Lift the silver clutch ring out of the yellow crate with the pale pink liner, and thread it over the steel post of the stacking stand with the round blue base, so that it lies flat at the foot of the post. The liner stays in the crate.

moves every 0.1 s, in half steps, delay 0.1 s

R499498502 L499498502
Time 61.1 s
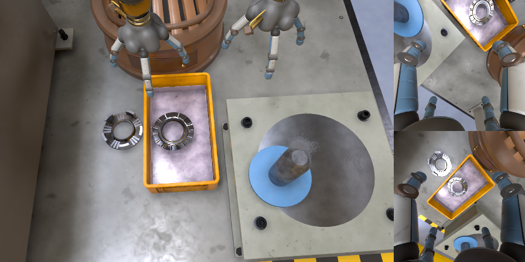C568 R464690385500600500600500506196t500390679i609500679m500609679r391500679e407641470 L549678393500600500400500494195t500610679i610500679m500390679r390500679e522642488

Rt500509504i495500502m500495502r505500502
Rt500544512i477502509m500477509r523501509
Rt500582508i450504512m499450512r550502512
Rt500606487i441504509m499441509r559503509
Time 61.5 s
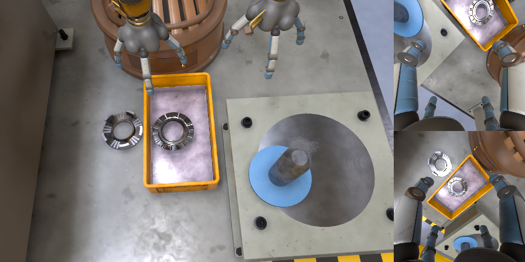C568 R464690385500600500600500506157t500420689i596501685m500596685r404501685e407641470 L549678393500600500400500494195t500610679i610500679m500390679r390500679e522642488

Rt500588472i446503502m499446502r554503502
Ri469502499m500469499r531502499
Rt500518488i491501499m500491500r509501499
Rt500506496i499500499m500499499r501500499
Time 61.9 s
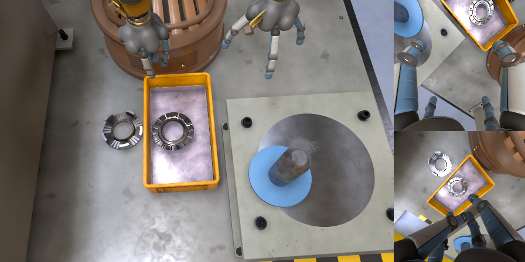C568 R464690385500600500600500506000t500523664i538505690m499538691r462504690e407641470 L549678393500600500400500494195t500610679i610500679m500390679r390500679e522642487

Rt500495503i494498490m500494490r506498490
Rt500490507i491496469m501490469r509497469
Rt500484510i498496449m501498449r502497449
Rt500481512i506497456m501501457r494498456
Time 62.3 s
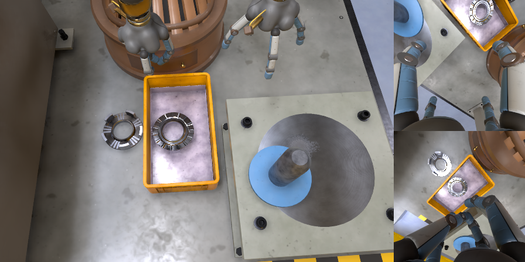C568 R464690385500600500600500506000t500522665i525502668m499532674r475501668e407641470 L549678393500600500400500494195t500610679i610500679m500390679r390500679e522642487

Ri505499476m501499471r495499476
Rt500491505i506499496m500504489r494500496
Ri503500497m500504494r497500497
Rm500502496
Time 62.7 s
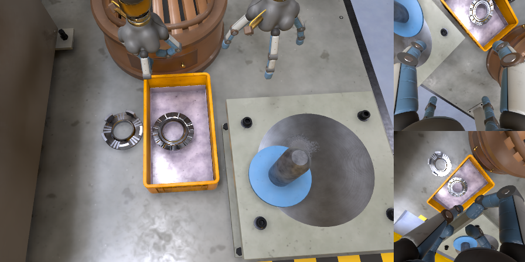C568 R464690385500600500600500506013t500501678i532500635m500533634r468500635e407641470 L549678393500600500400500494195t500610679i610500679m500390679r390500679e522642487

R494496499497504496500i501500497 L486502497500504500500
R483492498492510489500 L467510490500510500500
R471488499488516483500 L444520483500514500500
R461482498484520478500 L420528477500518500500
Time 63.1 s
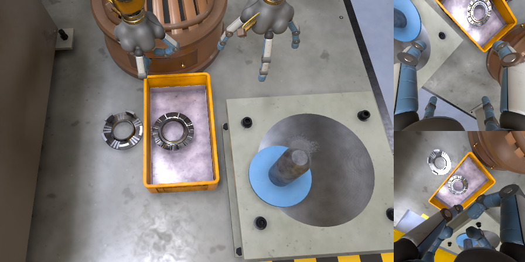C568 R462689385505600496600495501015t500500679i534500632m500534632r466500632e406641473 L544680391500600500400500499195t500610679i610500679m500390679r390500679e522642487

R457480496483522476500 L408532474498522499500
R455482495484522474500 L408534474498522499500
R454482497487522473500 L408538474499522502500
R454480497487522473500 L411540473499522502500
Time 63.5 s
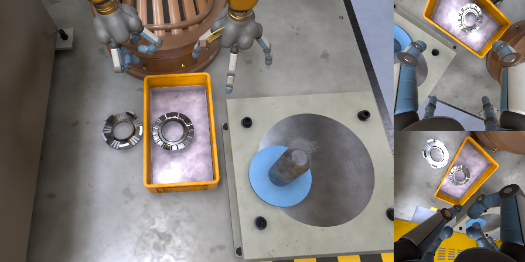C568 R453685383522596483596475486015t500500679i534500632m500534632r466500632e404642489 L524688385501600501401500515195t500610679i610500679m500390679r390500679e521642486

R457480496488522471500 L411542473497522501500
R457482496489522470500 L412544474497522501500
R455482495489520470500 L414548475499522502500
R455482495490520470500 L416552475499522502500
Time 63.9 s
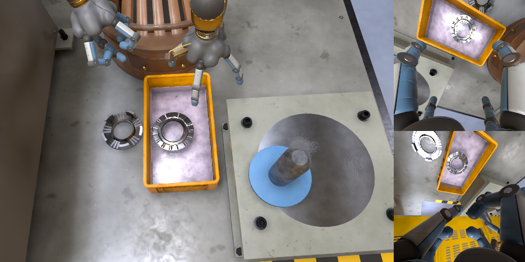C568 R443681382539587469584453474015t500500679i534500632m500534632r466500632e404641503 L504698379501600501405500532195t500610679i610500679m500390679r390500679e519642482

R457482496491520469500 L418556476499522502500
R456484498492518467500 L421560478499522502500
R457484496492516467500 L428566479497522501500
R462484496494516468500e501494521 L434572480496522503500
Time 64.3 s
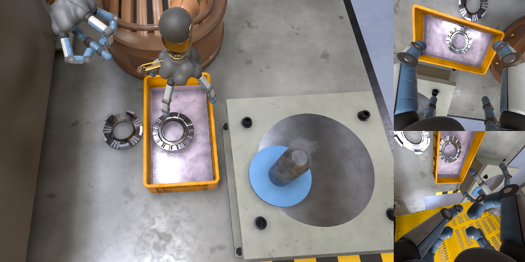C568 R434676381553573458566433466015t500500679i534500632m500534632r466500632e406639512 L486711374501600501412500548195t500610679i610500679m500390679r390500679e517641473

R468486497495514470500e494496517 L447578485498522504500
R476490499495510475500e498498513 L462580487498522504500
R485494499497506483500 L475572492496520503500
R494496499499504493500 L488556496497516501500
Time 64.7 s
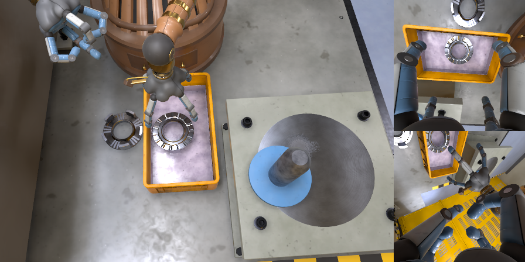C568 R428673379563559450546419463015t500500679i534500632m500534632r466500632e406638516 L474731370501600501422500563195t500610679i610500679m500390679r390500679e514638463

L496532498497510501500
R501500503
L502500501
L502500501
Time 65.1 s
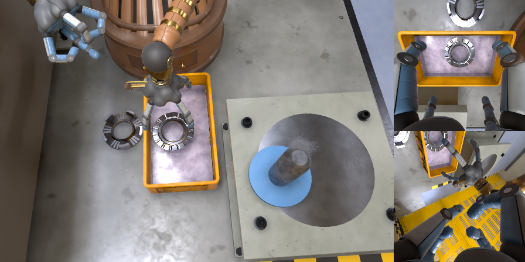C568 R427673379563559449546419463015t500500679i534500632m500534632r466500632e407638517 L474735370501600500425500567195t500610679i610500679m500390679r390500679e513638462

hold
hold
R502498501
R504498502
hold
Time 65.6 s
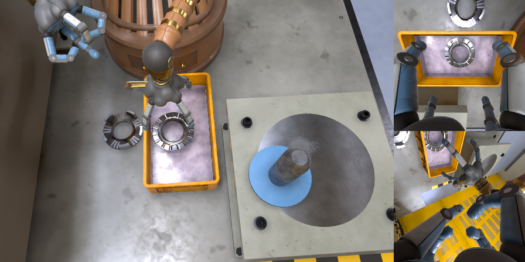C568 R428673379563559449546419463015t500500679i534500632m500534632r466500632e407638517 L474735370500600500425500566195t500610679i610500679m500390679r390500679e513638463

R501498503
hold
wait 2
R500506500e499508497 L500506500e501506498
R500520500e499522497 L500520500e501520498
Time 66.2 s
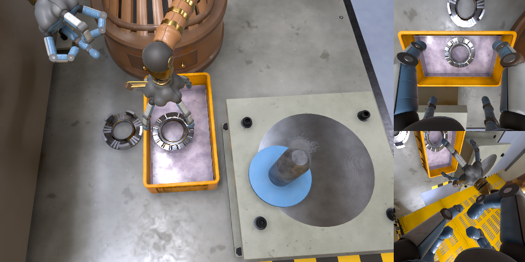C568 R428673380563559449546419463015t500500679i534500632m500534632r466500632e407638517 L474736370500600500425500566195t500610679i610500679m500390679r390500679e513638463

R502534501e498536499 L502534501e501534498
R501544503e498542499 L502542501e499540497
R501552503e500542500 L499552502e497540496
R500546500e501542498 L499548502e499540497
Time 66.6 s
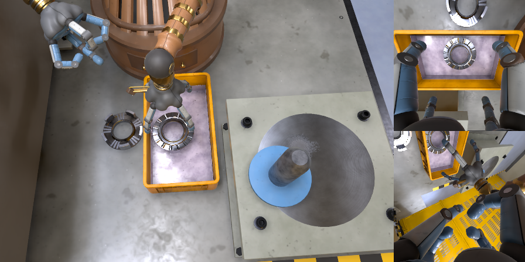C568 R428682380563559449546419463015t500500679i534500632m500534632r466500632e406645517 L474744370500600500425500566195t500610679i610500679m500390679r390500679e513645462

R500538500e499542497 L500538500e501540498
R501536503e499540497 L500534500e500540500
R501538503e501540498 L500536500e500540500
R500540500e499540497 L502540501e501540498
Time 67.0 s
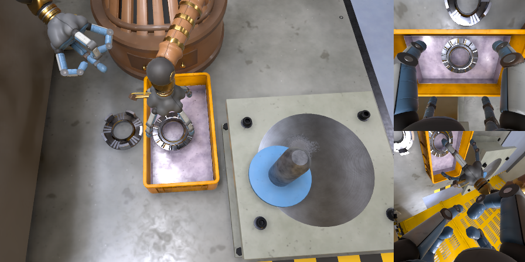C568 R428692380563559449546419463015t500500679i534500632m500534632r466500632e406654517 L474754370500600500425500566195t500610679i610500679m500390679r390500679e513654462

R500538500e499540497 L502540501e501540498
R502538501e499540497 L500538500e498540499
R501538503e500540500 L500536500e498540499
R499538502e501540498 L500538500e501540498
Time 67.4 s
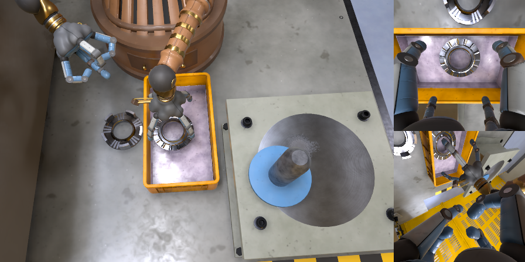C568 R428701380563559449546419463015t500500679i534500632m500534632r466500632e406663517 L474763370500600500425500566195t500610679i610500679m500390679r390500679e513663462

R500532500e499540497 L500534500e500540500
R502522501e499538497 L500522500e501538503
hold
hold
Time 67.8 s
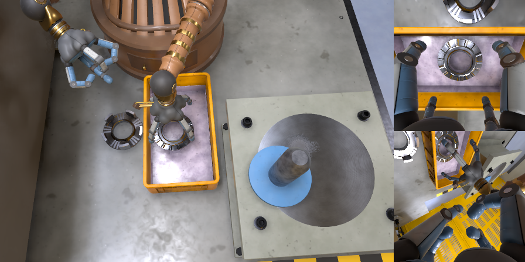C568 R428707380563559449546419463015t500500679i534500632m500534632r466500632e407671517 L474769370500600500425500566195t500610679i610500679m500390679r390500679e513671462

hold
R500502500
hold
L500504500
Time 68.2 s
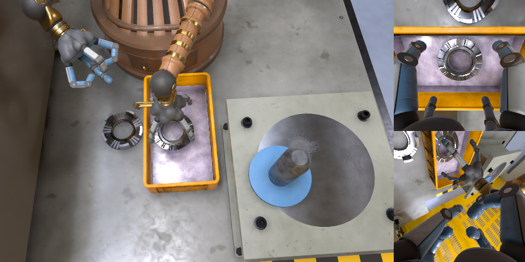C568 R428707380563559449546419463015t500500679i534500632m500534632r466500632e407672517 L474769370500600500425500566195t500610679i610500679m500390679r390500679e514672463

L501520503
L503542504
L503564504
L502576501
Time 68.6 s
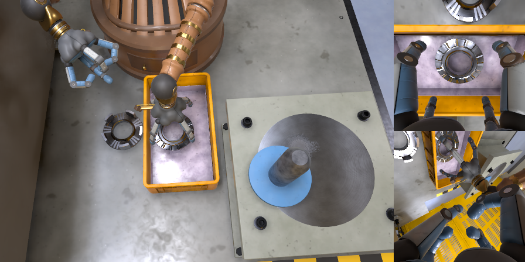C568 R428707380563559449546419463015t500500679i534500632m500534632r466500632e407672517 L474776371501600500425500566195t500610679i610500679m500390679r390500679e513671461

L500574500
L500564500
L502552501
L500542500
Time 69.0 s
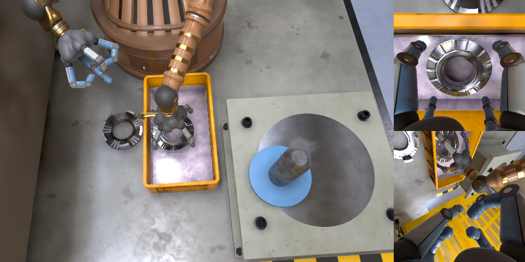C568 R428707380563559449546419463015t500500679i534500632m500534632r466500632e407672517 L474792371501600500425500566195t500610679i610500679m500390679r390500679e510668453

L497532501
L499522502
hold
L502502501
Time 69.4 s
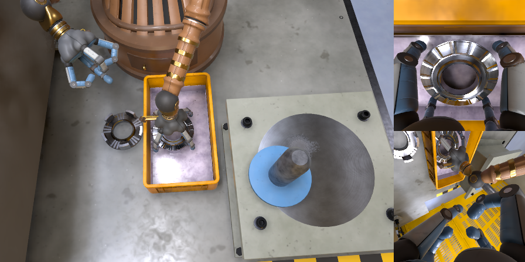C568 R428707380563559449546419463015t500500679i534500632m500534632r466500632e407672517 L474799371501600500425500566195t500610679i610500679m500390679r390500679e507665446

hold
L500498500
Lt500497500i497500500m500503500r503500500
Lt500492500i491500500m500509500r509500500
Lt500488500i488500500m500512500r512500500
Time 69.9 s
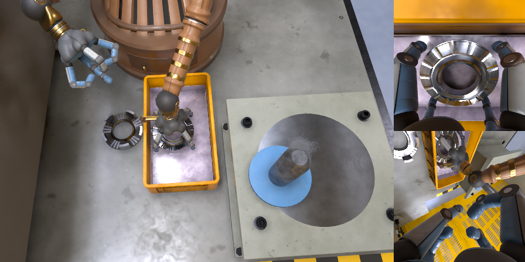C568 R428707380563559449546419463015t500500679i534500632m500534632r466500632e407672517 L474799371500600500425500566195t500608679i607500679m500393679r393500679e507665446

Lt500490500i489500500m500511500r511500500
Lt500493500i489500500m500511500r511500500
Lt500504500i501500500m500504500r499500500
Lt500499502i490500502m500508502r509500502
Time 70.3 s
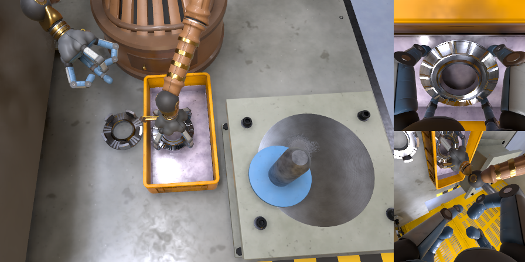C568 R428707380563559449546419463015t500500679i534500632m500534632r466500632e407672517 L474799371500600500425500566173t500598679i597500678m500405679r404500679e507665446

Lt500483504i469500503m500528503r530500503
Lt500468503i449500499m500549499r550500499
Lt500466501i445500497m500553496r555500496
hold
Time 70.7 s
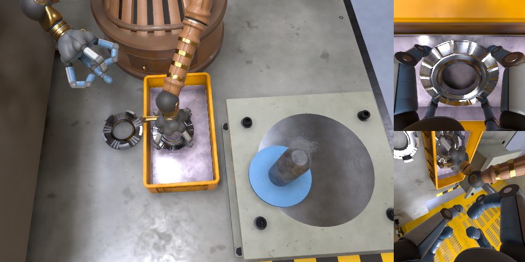C568 R428707380563559449546419463015t500500679i534500632m500534632r466500632e407672517 L474799371500600500425500566169t500597680i595500679m500407680r406500680e507665446

hold
Lt500468502
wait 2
L500484500
L500470500
L498446495
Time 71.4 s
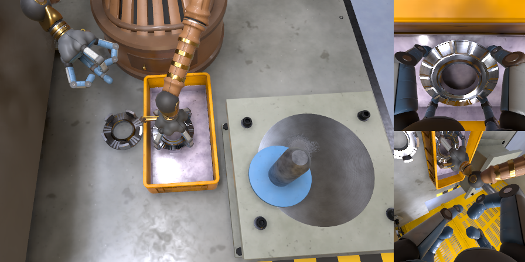C568 R428707379563559449546419463015t500500679i534500632m500534632r466500632e407672517 L475799372501600501425500566169t500597680i595500679m500408679r406501680e508667448

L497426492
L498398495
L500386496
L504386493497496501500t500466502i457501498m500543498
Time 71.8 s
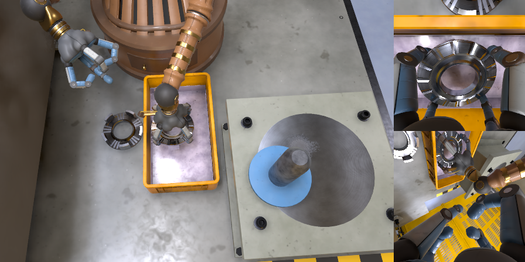C568 R428707380563559449546419463015t500500679i534500632m500534632r466500632e407672517 L474786371500600500425500567162t500597680i586499679m500415679r406501680e512670457

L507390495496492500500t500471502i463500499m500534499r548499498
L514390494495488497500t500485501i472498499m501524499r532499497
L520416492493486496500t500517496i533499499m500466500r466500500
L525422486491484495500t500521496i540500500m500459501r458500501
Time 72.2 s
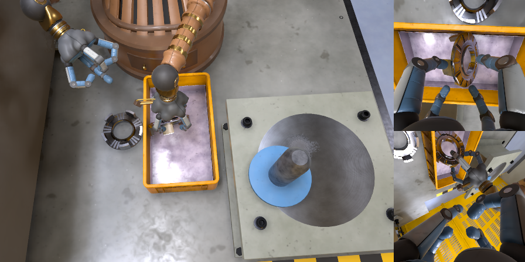C568 R428707380563559449546419463015t500500679i534500632m500534632r466500632e407672517 L476761369500600496422503562099t500569683i550500678m500451678r452500678e515673467

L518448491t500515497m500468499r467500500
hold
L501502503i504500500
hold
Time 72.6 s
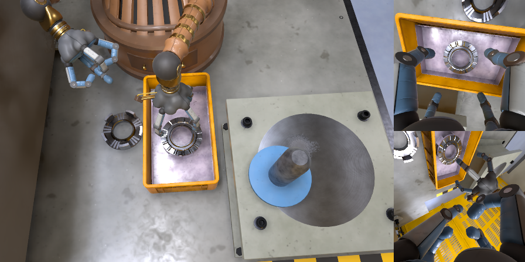C568 R428707380563559449546419463015t500500679i534500632m500534632r466500632e407672517 L480750367502600492418507557158t500589679i589500679m500412679r412500679e515674470

L500498500500500500500
Lt500499500i499500500
L503508499502498501500t500505500i505500500m500495500r495500500
L508520497505494503500t500511500i510500500m500489500r489500500
L513534493505492503500t500512500i515500500m500485500r485500499
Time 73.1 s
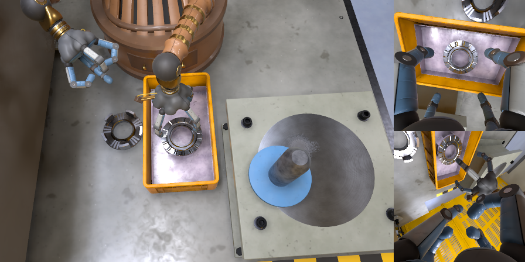C568 R428707380563559449546419463015t500500679i534500632m500534632r466500632e407672517 L480750367502600492417506556161t500590679i591500679m500409679r410500679e515674469

L513548491505490503500t500514500i515500500m500485500r485500499
L513560491507490504500
L511568492507492504500t500506500r495500500
L507570495504494502500
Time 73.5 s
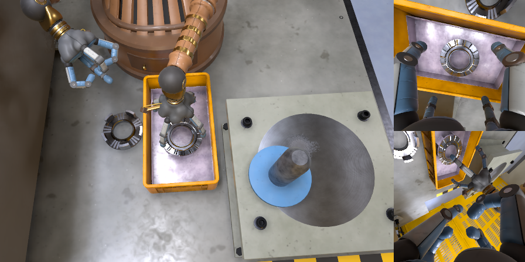C568 R428707380563559449546419463015t500500679i534500632m500534632r466500632e407672517 L482761365501600498414501550195t500608679i609500679m500391679r391500678e515672463

L504572500
L503570499
L502566501
L500560500
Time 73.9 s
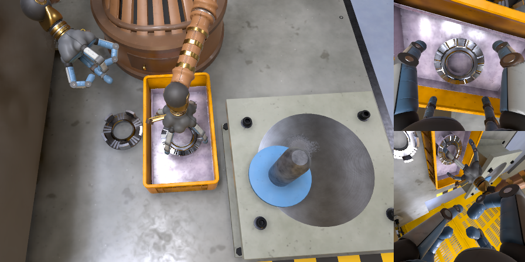C568 R428707380563559449546419463015t500500679i534500632m500534632r466500632e407672517 L484778364500600501412500548195t500610679i610500679m500390679r390500679e514670456

L499554502
L500546500
L502540501
L500534500
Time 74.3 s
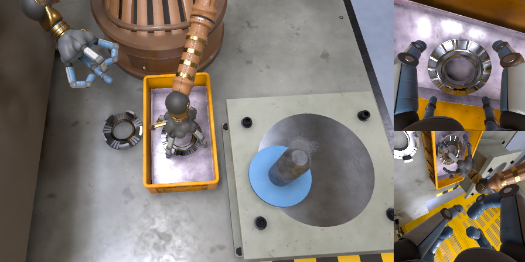C568 R428707380563559449546419463015t500500679i534500632m500534632r466500632e407672517 L484791364500600500412500548195t500610679i610500679m500390679r390500679e512667449

L500528500
L499522502
L500514500
L500506500
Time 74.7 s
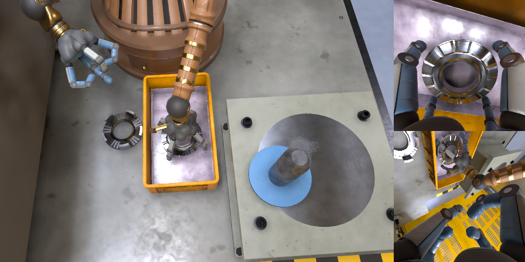C568 R428707380563559449546419463015t500500679i534500632m500534632r466500632e407672517 L484798364500600500412500548195t500610679i610500679m500390679r390500679e509664443

L500500500
hold
hold
hold
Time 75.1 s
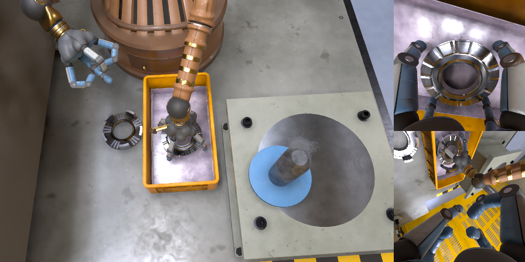C568 R428707380563559449546419463015t500500679i534500632m500534632r466500632e407672517 L484799364500600500412500548195t500610679i610500679m500390679r390500679e509663441

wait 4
Lt500496500i496500500m500504500r504500500
Lt500490500i490500500m500510500r510500500
Lt500488500i489500500m500512500r512500500
Lt500491500i490500500m500511500r511500500
Lt500494500i490500500m500510500r510500500
Lt500497502i490500502m500511502r511500502
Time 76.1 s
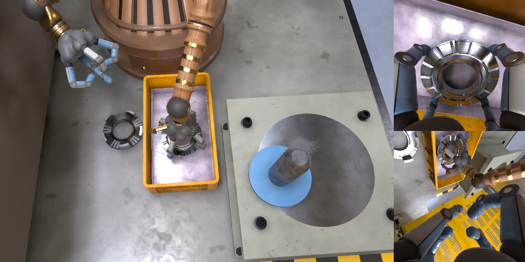C568 R428707380563559449546419463015t500500679i534500632m500534632r466500632e407672517 L484799364500600500412500548176t500599679i598500679m500404679r403500679e509663442

L500496500t500483504i470500503m500529503r531500503
Lt500468504i450500500m500548500r551500500
Lt500467503i449500499m500549499r552500499
Li449500499m500548498
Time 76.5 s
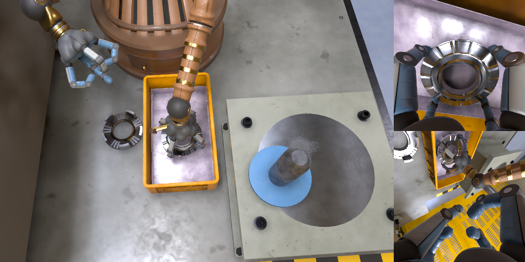C568 R428707380563559449546419463015t500500679i534500632m500534632r466500632e407672517 L484799364499600500412499548170t500598680i595500680m500408680r405500679e509663441

Lr552500498
hold
Lr552501498
L500494500
L500482500
L500464500
L498440495m500549498r552500498
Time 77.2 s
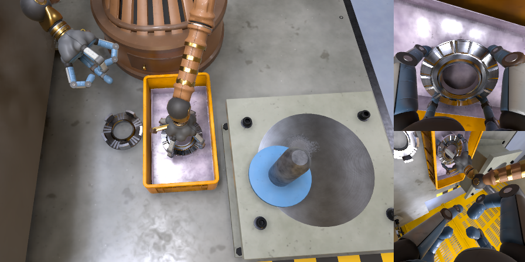C568 R428707379563559449546419463015t500500679i534500632m500534632r466500632e407672517 L484799365500600501412499548170t500598680i595500680m500408680r405500680e509664443

L497422492
L500394496
L499382497
L500380496496496500500
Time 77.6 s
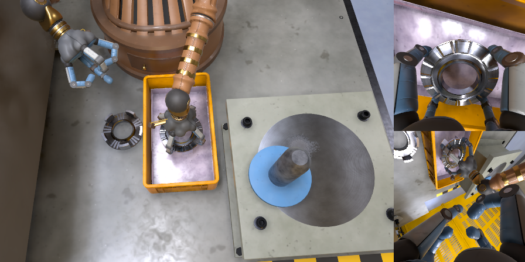C568 R428707380563559449546419463015t500500679i534500632m500534632r466500632e407672517 L484784365500600500412500548170t500598680i595500680m500408680r405500680e513669455

L502384496492494498500
L503380495490492497500
L504378496490488497500
L507380495488488496500
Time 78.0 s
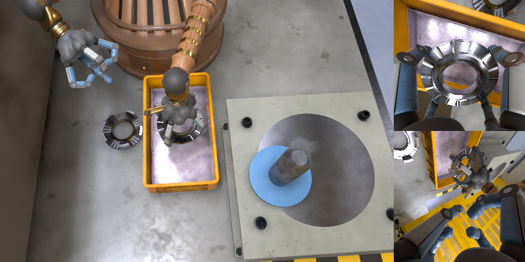C568 R428707380563559449546419463015t500500679i534500632m500534632r466500632e407672517 L484760364501600494411503545170t500598680i594500680m500408680r405500680e515673466

L508382493487488495500
L512382490486488497500
R507498499 L515382488486490497500
R526498493 L521384486486490497500
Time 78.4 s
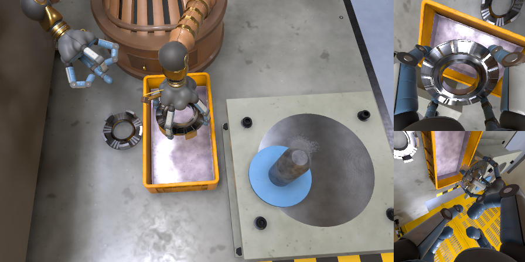C568 R428707380563559449546419463015t500500679i534500632m500534632r466500632e407672517 L486736363504599484407509536170t500598680i594500680m499409680r405501680e516674473

R549498482 L524386483483488498500
R573496472 L529386479483488498500
R589496466 L535390475486488497500
R596496466 L545394469491490500500
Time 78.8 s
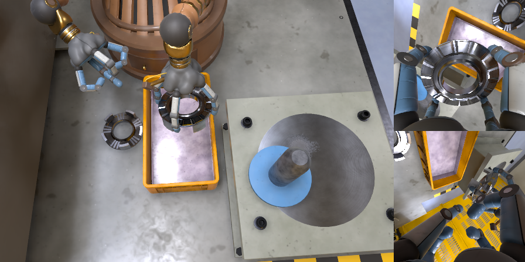C568 R438707375563559449546419463015t500500679i534500632m500534632r466500632e406673514 L492713359507596473405514527170t500598680i594500680m499409680r405501680e517675474

R596496466 L554400464496490503500
R596494466 L561406459498488504500
R596494466 L567416456498488504500
R596496466 L574426450499490502500
